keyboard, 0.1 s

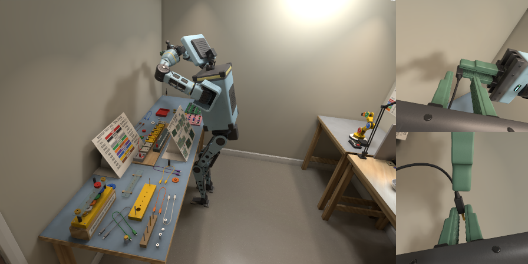R -293 382 2032, -77 12 -63, -9 -99 -7, 11. L -265 371 1986, -58 25 77, 77 -13 62, 30. Base. Camera 995, 4 49 87, 100 -8 0

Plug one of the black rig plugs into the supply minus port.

R> x11 L> a5 f2 w5
